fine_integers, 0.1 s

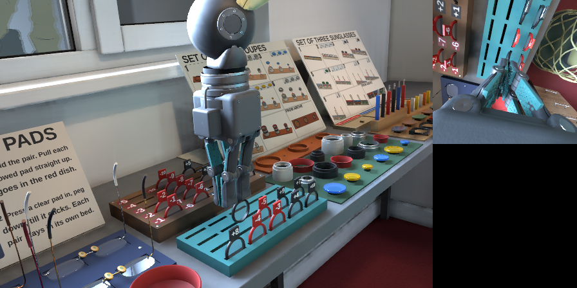R 517 70 65, 1 0 -100, -99 11 -1, 3. Camera 198 463 294, 63 -72 -30, -77 -64 -8
51689,6964,6492,-20948,23337,-104,273

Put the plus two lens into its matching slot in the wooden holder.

55348,4231,7940,-20962,23359,-68,0
